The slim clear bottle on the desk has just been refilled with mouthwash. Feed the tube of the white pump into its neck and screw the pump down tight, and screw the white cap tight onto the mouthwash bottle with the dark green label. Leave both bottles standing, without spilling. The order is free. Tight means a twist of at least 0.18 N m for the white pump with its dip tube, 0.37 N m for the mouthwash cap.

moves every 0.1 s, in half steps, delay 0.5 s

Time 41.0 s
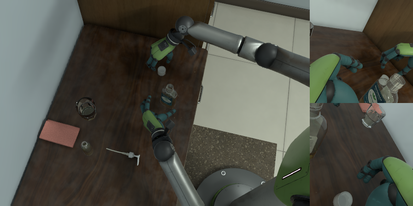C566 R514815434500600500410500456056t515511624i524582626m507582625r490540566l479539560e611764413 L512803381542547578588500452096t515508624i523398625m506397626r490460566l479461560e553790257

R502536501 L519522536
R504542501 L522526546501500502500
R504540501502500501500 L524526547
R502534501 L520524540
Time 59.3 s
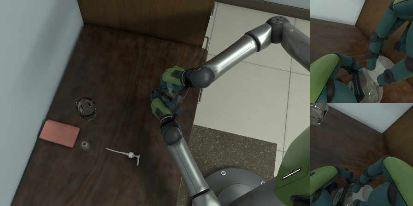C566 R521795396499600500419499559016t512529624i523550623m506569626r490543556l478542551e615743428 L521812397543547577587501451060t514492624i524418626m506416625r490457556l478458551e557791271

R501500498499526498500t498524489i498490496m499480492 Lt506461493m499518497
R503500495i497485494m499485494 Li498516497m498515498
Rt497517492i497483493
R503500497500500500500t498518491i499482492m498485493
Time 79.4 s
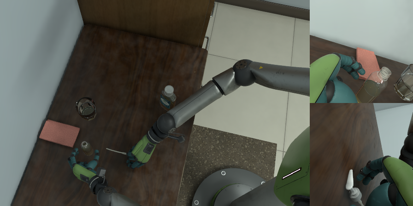C566 R484829339442580516473500404046t515516624i524577625m506577625r490540566l478539560e586761393 L439820340501547588600500498060t515493625i524418626m506416625r490460566l479461560e534778257

Lr500500501
Rt500504500i501498500m500497500 Lt500497500i500504501m500503500
Rt500506500i501496500m500495500 Lt500495500i500505500m500505500
R503504503m500495500 Lt500495500i500505500m500505500
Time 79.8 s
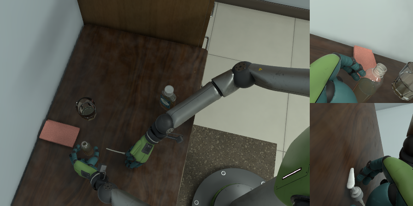C566 R483830339442580515474499404046t515516624i523576625m506577625r490540566l478539560e585761392 L439821342501547588600501498048t515484624i524421625m506420625r490460565l479460559e534778259

R505504503t500505500i500496500m500495500 Lt500496500i500505500m500505500
Rt500504500i500496500m500495500 Lt500496500i500505500m500505500
Rt500504500i500496500m500495500 Lt500496500i500505500m500505500
Rt500504500i500496500m500495500 Lt500496500i500505500m500505500
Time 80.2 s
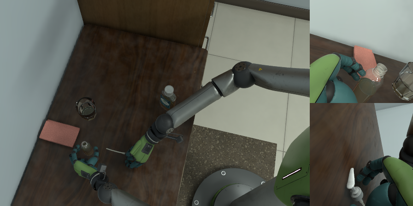C566 R483829339442580515474499404041t515520624i524576625m506575625r490540566l478539560e585761392 L439821342501547588600500498048t515485625i524422626m506421625r490460566l478461560e534778259

Rt500504500i500495500m500495500 Lt500496500i500505500m500505500
Rt500504500m500495500 Lt500496500i500505500m500505500
Rt500505500i501495500m500495500 Lt500498500i500501500m500501500
Rt500504500i501495500m500495500 Lt500493498i500502499m500501499r500500499l500500499
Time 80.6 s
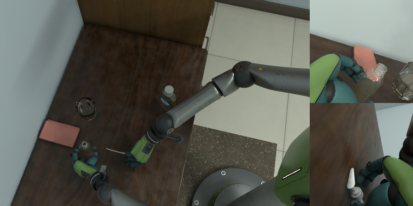C566 R483829339442580516473499404029t515526624i523572625m506567625r490540566l478539560e586761393 L439821342501547588600500498036t515479625i524428625m506428625r490460566l478461560e534778259

Rt500499500i501495500m500500499 Lt500489497i499504498m500503498r500500497l501500497
Ri500494499m500500499 Lt501488497i499505498m500505498
Ri500494499 Li499506499m500506498r500500497l501499497
Ri500494500 Lr500500497
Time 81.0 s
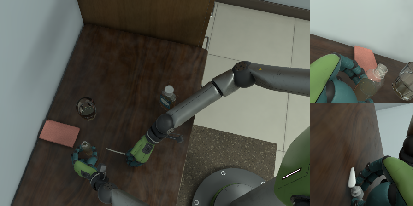C566 R483829339442580516473499404021t515530625i523568626m506562626r490540566l478539560e586761393 L439821342501547588600500498033t515479625i524431626m506431626r490460566l478461560e534778259

Lr500500497l500500498
Rt500506499i500500499m500499500r500500499 L500500500502500499500r500500497l500500498
Rt501511498i500499499m500497499r500500498l501500498
Rt501514496i499496498m500495498r500500497 Lr500499497l500499498
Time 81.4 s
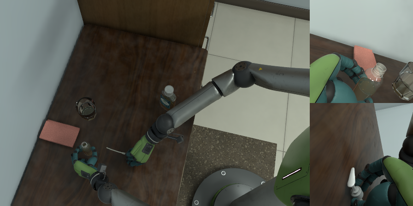C566 R483829339442580516473499404020t515528625i524563625m506562625r490540566l478539560e586761393 L439821342501547588600500498031t515476624i524431625m506431625r490460563l479461557e534778259

Rt502511497r500500497l501500497
Rt502511497i499493498m500494498r500500497
Rr500500497l500500498 Lr499499498l500499498
R501502502r500500497l500500498
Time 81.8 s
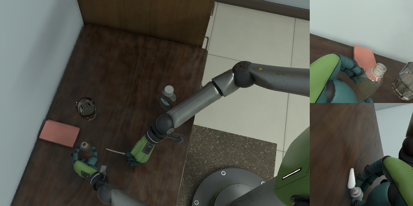C566 R483829339442580516473499404018t515530625i524563625m506562625r490540565l479539559e586761393 L439821342501547588600500498030t515477624i524431625m506431625r490460560l479460554e535778260

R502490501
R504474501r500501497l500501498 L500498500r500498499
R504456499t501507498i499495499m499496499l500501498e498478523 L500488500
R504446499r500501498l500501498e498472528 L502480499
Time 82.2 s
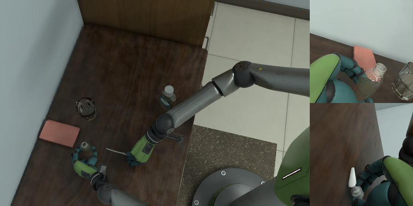C566 R483829339442580516473500404016t515531624i523563625m507561625r490540562l479539556e586761393 L439821342501547588600500498030t515477624i524431625m506431625r490459557l478459552e535778260

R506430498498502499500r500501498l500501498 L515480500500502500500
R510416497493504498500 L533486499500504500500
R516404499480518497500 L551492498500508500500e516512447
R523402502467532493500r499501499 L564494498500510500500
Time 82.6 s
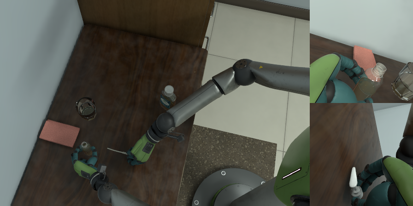C566 R484824339442580516473500404016t515531624i524563625m506561625r490541558l479540553e586758396 L439820342501547588600500498030t515477624i524431625m506431625r490457556l478458551e534778259

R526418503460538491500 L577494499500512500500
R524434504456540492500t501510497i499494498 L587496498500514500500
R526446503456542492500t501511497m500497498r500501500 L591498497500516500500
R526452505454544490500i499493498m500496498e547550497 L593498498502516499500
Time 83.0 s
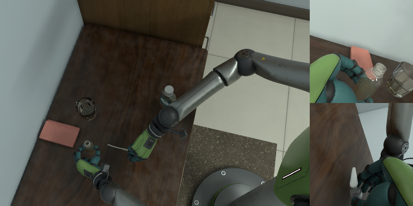C566 R486807339444581514467494406016t515531624i523563625m506560625r490542557l478541551e588754403 L446817342504547588600500495030t515477624i524431625m506431625r490457556l478458551e536779250

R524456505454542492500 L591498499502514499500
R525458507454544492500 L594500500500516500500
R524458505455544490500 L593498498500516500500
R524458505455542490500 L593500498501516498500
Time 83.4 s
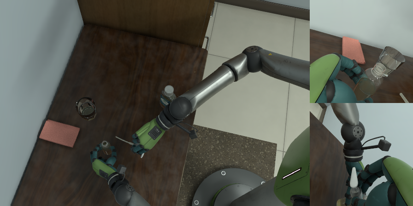C566 R492791339452588503440470426016t515531624i523563625m506560625r490542556l478541551e597761406 L464816342512547587599501486030t515477624i524431625m506431625r490457556l478458551e544783238

R526460505456542492500 L591500499501514498500
R526460505454544492500 L589502499500514500500
R526462505456542492500 L577502499500514500500
R526466505455542490500e519538444 L566504500502512499500
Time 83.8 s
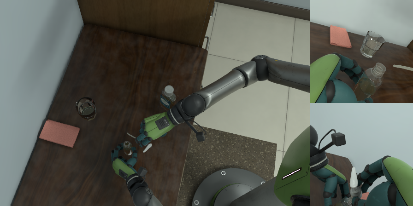C566 R498782340457589487419455463015t515531624i523563625m506560625r490543556l478541551e607773402 L485816341522547585597501475030t515477624i524431625m506431625r490457556l478458551e553786229

R526472503456542492500e514522469 L552504500502508499500
R526478503454544492500e511512487 L542506500500508500500
R526490503455542490500e511510488 L527510500
R528502502454542490500e512508492 L516516499
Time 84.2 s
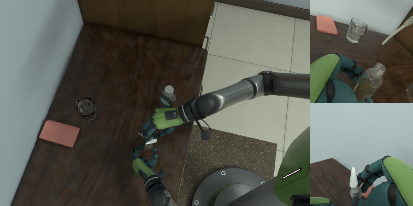C566 R504773341456585471411455507015t515531624i523563625m506560625r490543556l478541551e614784391 L504817341531547583594500465030t515477624i524431625m506431625r490457556l478458551e560787223

R527512500456540492500e518510491 L508518500500502500500
R526520503458540491500e518512489 L502516499
R521522500460536491500t501508498m500498499e515512485 L498508499
R518518499469528492500t501510498m500497499e509506495
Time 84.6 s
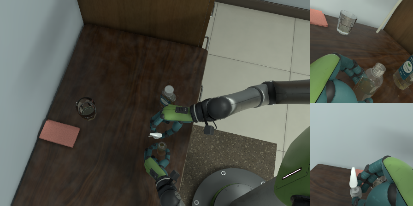C566 R510769342450576459417471548015t515531624i523563625m506560625r490543556l478541551e617788386 L513818341535547581592500461030t515477624i524431625m506431625r490457556l478458551e563787220

R511512501482516497500t501508498e504500501 L500502500
R502504501t501507498i500495498m500498499e501500504
hold
hold
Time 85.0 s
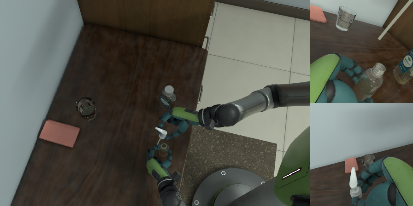C566 R515772342440565453437498578015t514531624i523563625m506560625r490543556l478541551e621790384 L514821341535547581592500460030t516477624i524431625m506431625r490457556l478458551e562787220

R500504500507500494500
R501508502511500488500
R501512502513500488500
R501512502515500487500
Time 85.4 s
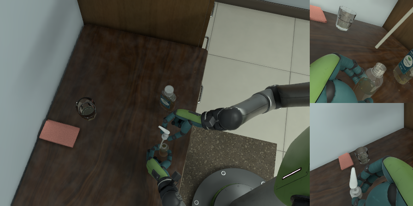C566 R516773342438563453441502581015t514531624i524562625m506560625r490543556l478541551e622790384 L514821341535547581592500460030t516477624i524431625m506431625r490457556l478458551e562787220

R501510502515500487500
R501510502514500490500
R501506502509500493500
R500502500t502507499
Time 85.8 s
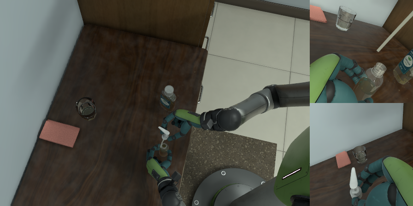C566 R516775342442569457441501581015t514531624i524562625m506560625r490543556l478541551e619789384 L514821341535547581592500460030t516477624i524431625m506431625r490457556l478458551e562787220

hold
Lt499490498
R500502500
R501508498
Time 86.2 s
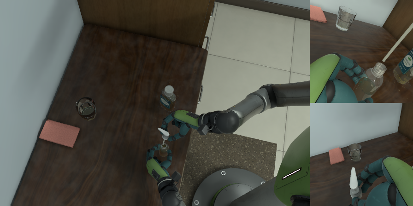C566 R517777343448577464441497580015t514531624i524562625m506560625r490543556l478541551e615788384 L514821341535547581592500460030t516477624i524431625m506431625r490457556l478458551e562787220

R503514495
R503522495e509502504
R499528498
R498536501
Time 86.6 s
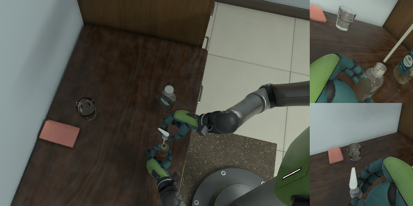C566 R517777343448577464441498580016t515530625i524562625m506560624r490543556l478541551e615788384 L514821341535547581592500460030t516477624i524431625m506431625r490457556l478458551e562787220

R500544500
R501552502
R500556500
R500552500e522506504
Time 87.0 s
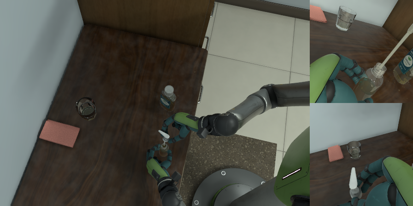C566 R517782342448577464441498580016t515531625i524562625m506560624r490543556l478541551e618789384 L514821341535547581592500460030t516477624i524431625m506431625r490457556l478458551e562787220

R500540500t502508498i498494499m500499500 Lt500489498
R499532502
R500526500
R500514500
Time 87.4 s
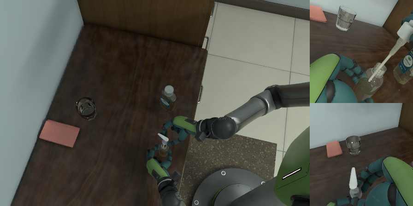C566 R517793342448578464441498581016t515530625i524562625m506560624r490543556l478541551e623791383 L514821341535547581592500460030t516477624i524431625m506431625r490457556l478458551e562787220

hold
hold
R501502502
R501504504
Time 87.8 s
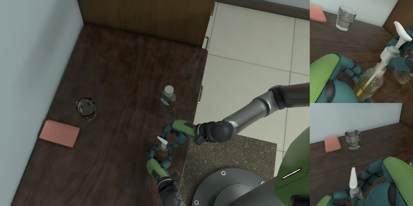C566 R517801343448577464441497581016t515531625i523563625m506560625r490543556l478541551e626792384 L514821341535547581592500460030t516477624i524431625m506431625r490457556l478458551e562787220

R499506504
R499508502
R500510500
R502510499
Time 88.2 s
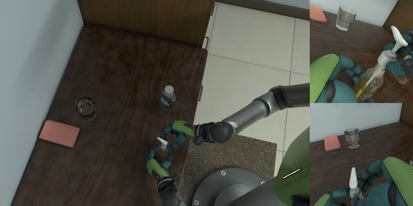C566 R517801343448577464441497581016t515531625i523563625m506560625r490543556l478541551e627792384 L514821341535547581592500460030t516477624i524431625m506431625r490457556l478458551e562787220

R500510500
R500510500
R500508500
R500508500
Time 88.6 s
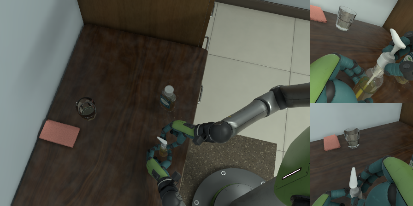C566 R517803343448577464441497581016t515531625i523563625m506560625r490543556l478541551e628792384 L514821341535547581592500460030t516477624i524431625m506431625r490457556l478458551e562787220

R500506500
R500504500
hold
hold
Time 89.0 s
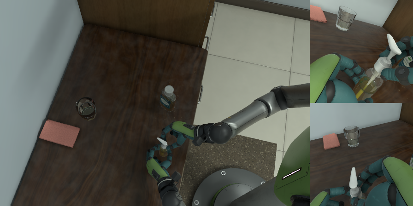C566 R517805343448577464441497581016t515531625i523563625m506560625r490543556l478541551e628792384 L514821341535547581592500460030t516477624i524431625m506431625r490457556l478458551e562787220

Rt500505499i500495499m500499500 L500504500t501485496i499507498m500507498r500500501
R500498500t500502500i500498500 L500506500t502474492i499513496m499512496l500500501
R505492503t500499500i500501500m500501500 Lt503466488i498517495m499516494
R510484507500498500500t500499500 Lt502466487m499516494
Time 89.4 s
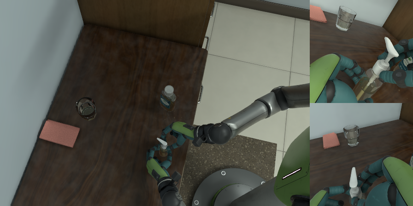C566 R517806343448577464441497581016t515531625i523563626m506560625r490543556l478541551e629792383 L514821341535547581592500460030t516477624i524431625m506431625r490457556l478458551e562787220

R513476511502494499500t500498500i499502500m500503500 Lt502466487l500500499
R514470513506488500500t500496500i500504500m500505500r500499501l500499501e500484537 L500504500i497517495m499516494r500500499
R509466508516466499500t500492500i500509500m500510500r500500503l500499504
R501466502526444497500t500487499i501512499m500514500r500499504l500499503
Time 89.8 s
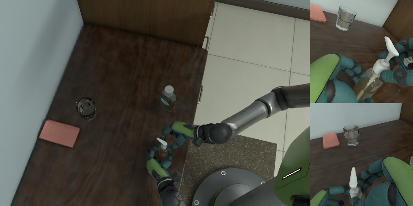C566 R517805344448577464441497581017t515530625i523564626m506560625r490543556l478541551e629792384 L514821341535547581592501460029t516476624i524432625m506432624r490457557l478458552e562787220

R494468500530432497500t500484499i500515499m500517500l501499506
R491472496532428497500t500487500i500512500m500514500r500497504l501499504
R489480497532428497500r500498504l501499504
R488486495532428497500
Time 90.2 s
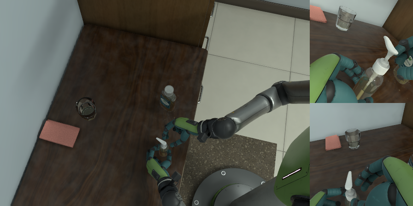C566 R520799345453580463431493572027t515526625i523569626m506566625r490542558l478540553e629789392 L514821341535547581592501460028t517475624i523432625m506431624r490457556l478458551e562787220

R488492495532428497500r500500502
R488496493532428497500r500500502
R488502493530428497500
R485504492530428497500
